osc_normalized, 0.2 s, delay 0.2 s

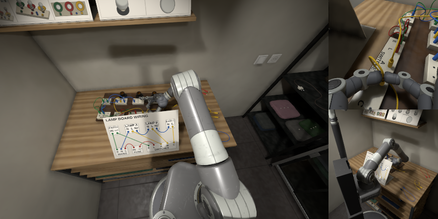R 502 439 75, -50 65 -57, 78 63 3, 0, tips 0 -14 158, 30 114 166, 0 10 159, -30 119 162. Base. Head 16 55. Camera 9 176 875, 55 16 -82, 27 -96 0

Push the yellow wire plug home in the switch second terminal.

[-0.003, 0.001, -0.013, 0.000, 0.000, 0.000, 1.00, 0.000, 0.000, 0.000, 0.000, -0.006, 0.003, 0.000, 0.000, 0.000, 0.000, -0.026, 0.014, 0.000, 0.000, 0.000, 0.000, 0.000]
